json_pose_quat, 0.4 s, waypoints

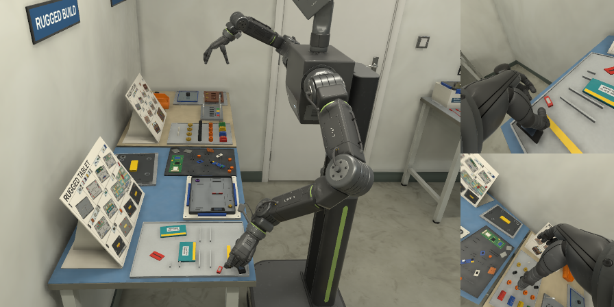R 394 -409 464, 0 0 -100, 100 0 0, 81, tips 13 -10 103, 18 89 104, 3 89 105, -11 90 102, -24 88 86. L 369 419 44, 46 -19 -87, -37 -93 0, 21, tips 14 -16 90, 14 -63 92, 5 -37 62, -8 -34 56, -18 -33 50. Base. Camera 434 1302 875, -6 -89 -46, -100 5 3
{"right": {"position": [0.394, -0.409, 0.464], "rotation": [0.002, -0.707, -0.707, 0.000], "gripper": 0.081, "thumb": [0.013, -0.010, 0.103], "index": [0.018, 0.089, 0.104], "middle": [0.003, 0.089, 0.105], "ring": [-0.011, 0.090, 0.102], "little": [-0.024, 0.088, 0.086]}, "left": {"position": [0.369, 0.419, 0.044], "rotation": [0.051, 0.949, -0.182, 0.254], "gripper": 0.021, "thumb": [0.014, -0.016, 0.090], "index": [0.014, -0.063, 0.092], "middle": [0.005, -0.037, 0.062], "ring": [-0.008, -0.034, 0.056], "little": [-0.018, -0.033, 0.050]}, "base": [0.000, 0.000, 0.000]}

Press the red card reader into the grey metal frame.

{"right": {"position": [0.394, -0.410, 0.464]}, "left": {"position": [0.374, 0.421, 0.040], "rotation": [0.050, 0.949, -0.180, 0.254], "thumb": [0.013, -0.015, 0.091], "index": [0.013, -0.062, 0.091], "middle": [0.005, -0.036, 0.062], "ring": [-0.008, -0.034, 0.055], "little": [-0.018, -0.033, 0.049]}}
